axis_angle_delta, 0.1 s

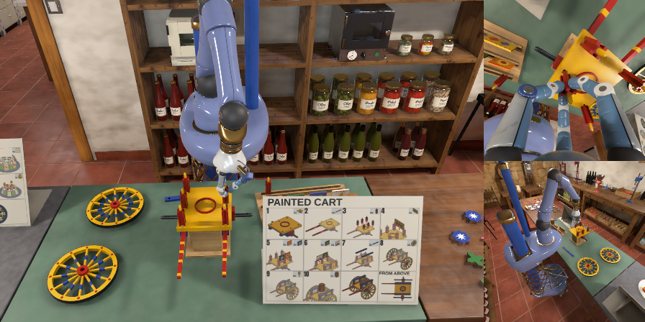R 452 54 214, -2 -11 -99, 5 -99 10, 10, tips 0 -9 144, 15 7 146, -13 5 146. Base. Camera 1284 90 937, -80 1 -60, 3 100 -2

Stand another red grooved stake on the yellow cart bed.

position: 0.0 0.0 -0.2; rotation: 0.23 -0.93 -0.28 0.1; gripper: 0.0; thumb: 0.0 0.2 -0.1; index: -1.1 -0.2 -0.4; middle: 1.1 -0.2 -0.5
base: 0.0 0.0 0.0
